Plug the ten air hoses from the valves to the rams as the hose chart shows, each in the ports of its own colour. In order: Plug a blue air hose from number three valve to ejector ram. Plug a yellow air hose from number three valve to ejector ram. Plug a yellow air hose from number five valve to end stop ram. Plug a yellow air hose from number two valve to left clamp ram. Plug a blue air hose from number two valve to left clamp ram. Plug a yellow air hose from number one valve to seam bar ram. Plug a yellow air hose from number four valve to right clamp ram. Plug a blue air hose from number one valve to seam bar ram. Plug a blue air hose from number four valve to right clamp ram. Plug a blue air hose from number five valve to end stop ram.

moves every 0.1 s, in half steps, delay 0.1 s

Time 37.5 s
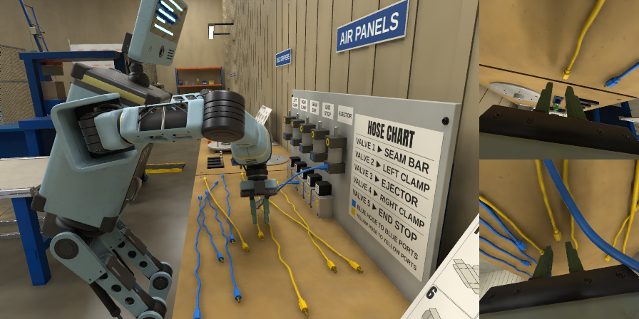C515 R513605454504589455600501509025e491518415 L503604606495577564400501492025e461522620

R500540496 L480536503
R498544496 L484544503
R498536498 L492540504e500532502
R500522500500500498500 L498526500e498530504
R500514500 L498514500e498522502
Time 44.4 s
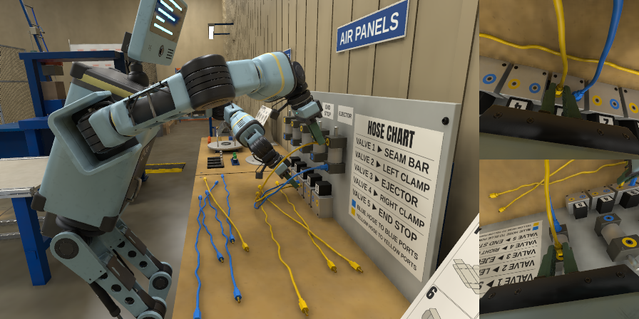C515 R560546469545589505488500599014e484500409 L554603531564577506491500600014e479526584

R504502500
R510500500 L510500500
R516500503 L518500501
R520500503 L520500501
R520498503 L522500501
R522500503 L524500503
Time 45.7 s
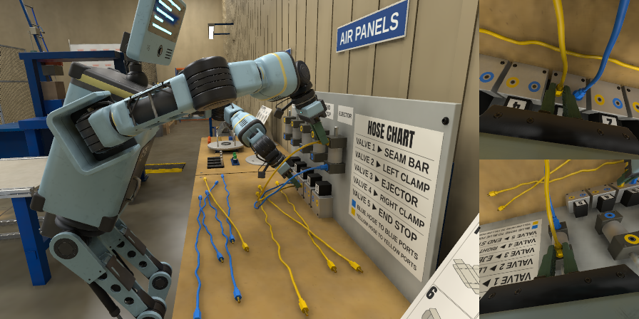C515 R563546469544590505489500599014e486501412 L556603531563578505491500600014e479527582

R496500500 L500498500
R492500500 L498498500
hold
hold
R494498500 L498498500
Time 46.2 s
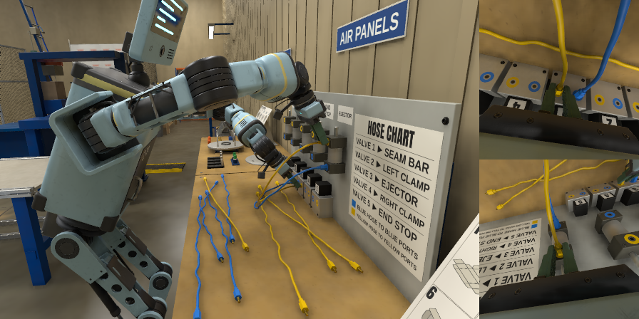C515 R563546469546589505489500599014e485500410 L556603531564577505491501600014e479526583

L496500500
hold
hold
hold
R494500500500500502514 L496500500500500500515
R496498500500500502511 L496500500500500500511
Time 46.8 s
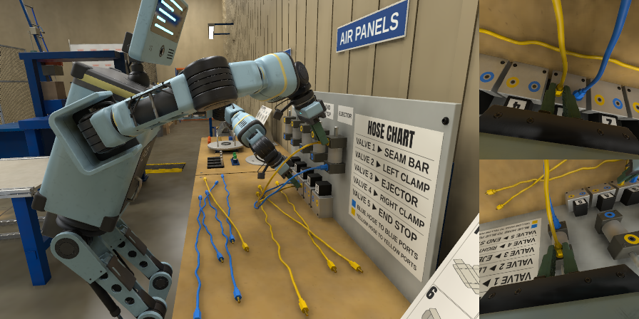C515 R563546469546589505489500599014e485500410 L556603531564576505491501600014e479526583

R496496500 L496496500
R496492500 L494490500
R490480498500502500500 L480476499500496500500e498472506
R482462495500506498500 L466458499500490500500
R479448485498514498500e484466495 L458442500500480502500
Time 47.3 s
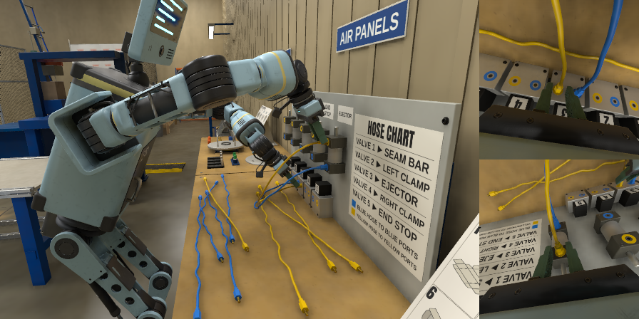C515 R561543469546589505490500599025e484498409 L553600531564576507489501599025e479521585

R483448473496522498500e482462497 L456436500498470502500
R493462462498528496500 L460440496498464502500
R504486452498532496500 L466452495498462504500
R508506440496532496500 L470460497498460504500
R509520432496532496500 L472462501498460502500
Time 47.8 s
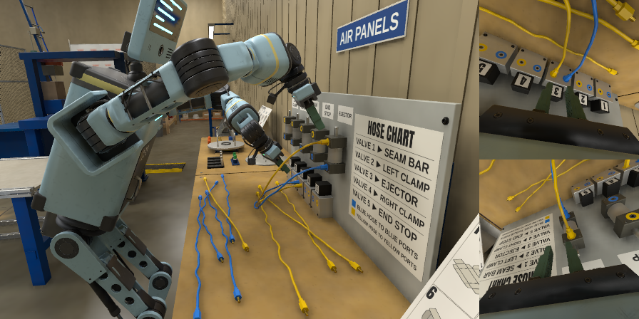C515 R559534460548587492513502599025e480492407 L542585531558578523461502592025e478512581

R509532424496532496500 L472468507498462502500
R509540422496532494500 L474474509498462502500
R509546418496532494500 L474482511498462504500
R509552418496530496500 L475484513498462504500
R509558422496530496500e497522480 L475486515498460502500
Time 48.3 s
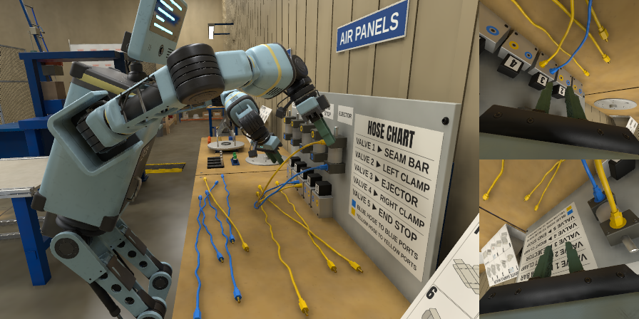C515 R561544439547584475542504591025e479497400 L535577533545580540431503572025e479510577

R511562426498532496500e500520488 L475490517498460502500
R510566436498532496500 L477492519498462502500
R510568446496532494500 L477494519498462502500
R510576454496532494500 L477504521498462502500
R512580460496532496500 L477514525498462504500
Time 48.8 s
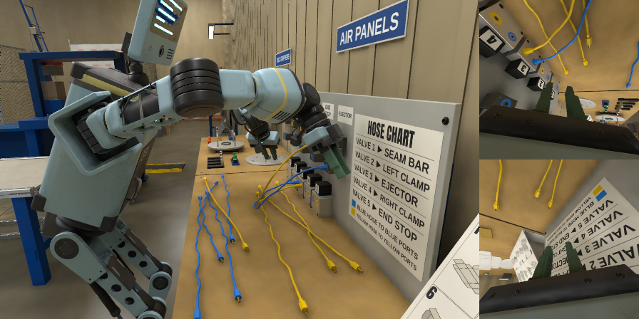C515 R564562421541582459567503574025e481505399 L528575538527582551409503542025e479511575

R511584468496530496500 L479524531498462504500
R509586474496530494500 L479536537498462502500
R509590480496530494500 L478554543498460502500
R508590488498530496500 L478568547498462502500
R508590492498528496500 L480580553498464502500
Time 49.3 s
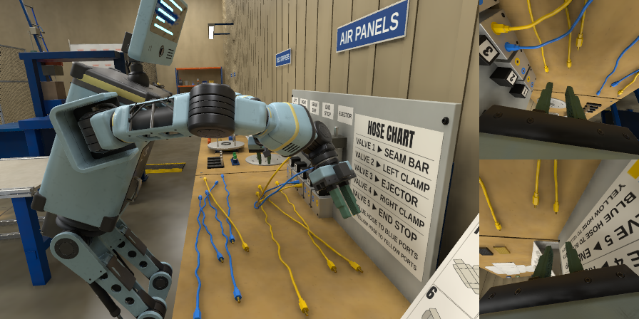C515 R567585414530579446586502551025e488519407 L522585547505583555400501507025e480519580

R508584494496526496500 L482586557498468502500
R508570496496522496500 L484576547498474502500
R506552498498516496500 L489558536498482500500
R502528500500508498500 L495530518500490500500
L498510506
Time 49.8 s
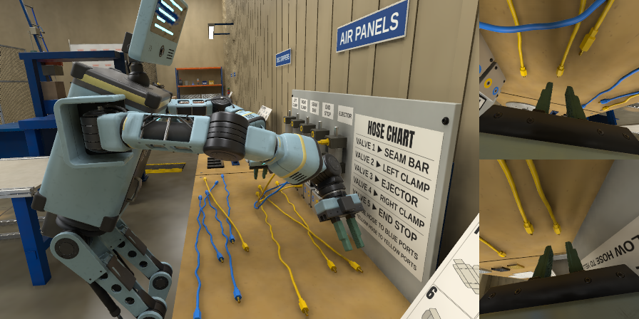C515 R569604412521577439594500533025e492532418 L518604559491584554402500483025e479530586

hold
R500500500500500500500
R500500500
R500502500 L502502498
R502516496500496500500 L506518496498504500500
